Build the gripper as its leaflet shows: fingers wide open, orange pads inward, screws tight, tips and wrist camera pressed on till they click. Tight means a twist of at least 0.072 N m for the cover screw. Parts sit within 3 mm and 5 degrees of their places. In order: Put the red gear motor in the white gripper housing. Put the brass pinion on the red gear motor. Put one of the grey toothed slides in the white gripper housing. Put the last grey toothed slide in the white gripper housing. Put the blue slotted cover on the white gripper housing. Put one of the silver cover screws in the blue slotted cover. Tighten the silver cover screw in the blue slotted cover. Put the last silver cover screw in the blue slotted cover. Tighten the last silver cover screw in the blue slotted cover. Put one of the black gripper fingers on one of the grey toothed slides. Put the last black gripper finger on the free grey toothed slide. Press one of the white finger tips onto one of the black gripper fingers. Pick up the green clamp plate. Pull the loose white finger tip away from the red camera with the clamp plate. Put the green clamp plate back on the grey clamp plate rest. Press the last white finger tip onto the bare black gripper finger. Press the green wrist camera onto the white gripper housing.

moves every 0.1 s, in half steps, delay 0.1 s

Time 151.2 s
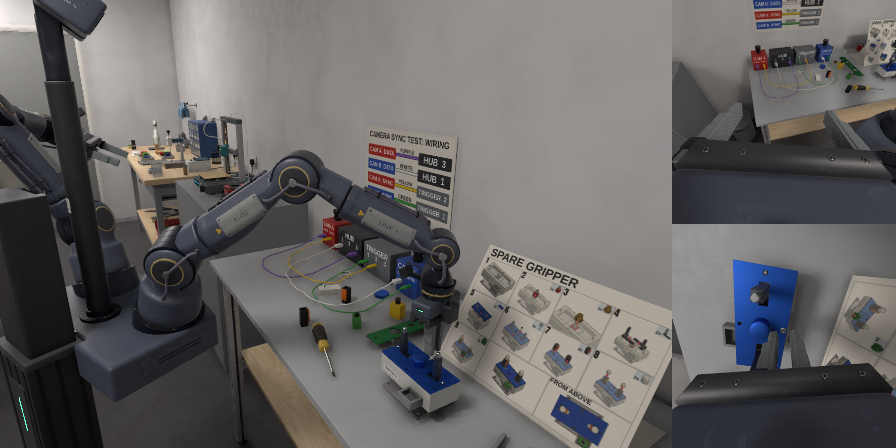C517 R553634450500600499565501576015e483542460 L334554589587544523522506403110e303515502

R497498499501390502500
R497500499500390500500
R498498501502388499500
R498498501500392500500e497504474
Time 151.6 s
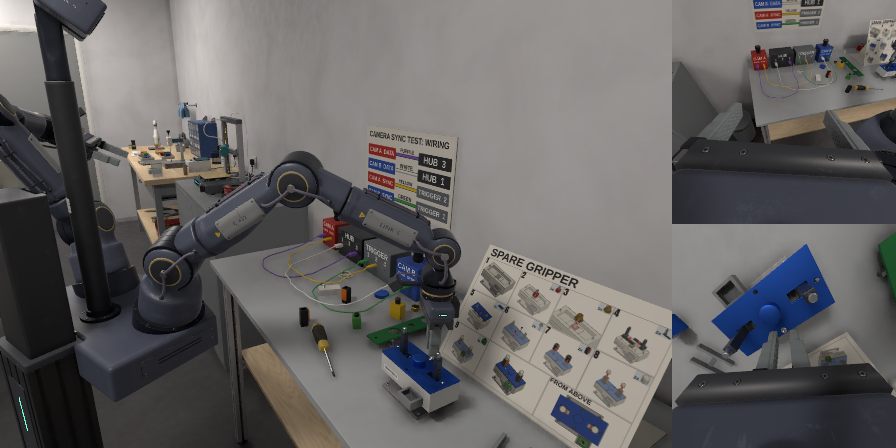C517 R553634450500600500491500600015e483542456 L334554589587544523522506403110e303515502

R498498501500390500500
R498498501500394500500
R498512501500412500500
R498532501500440500500
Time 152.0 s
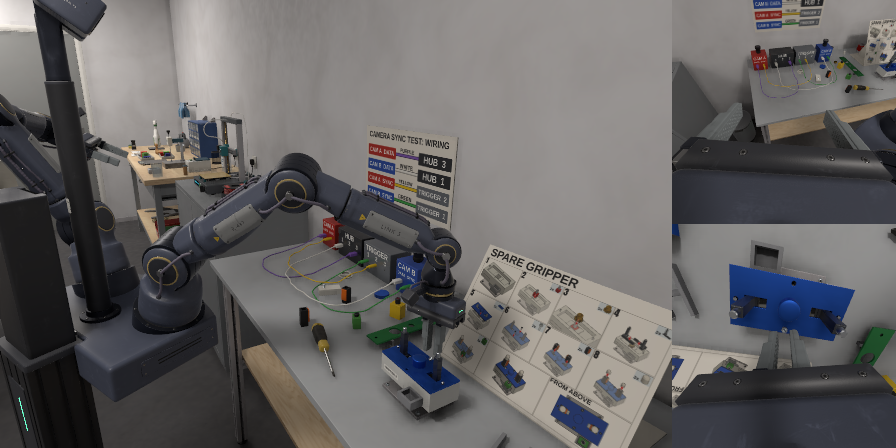C517 R553634450500600499423500564015e482543451 L334554589587543523522506403110e303514502

R498532501500468500500
R497514499500488500500
hold
hold
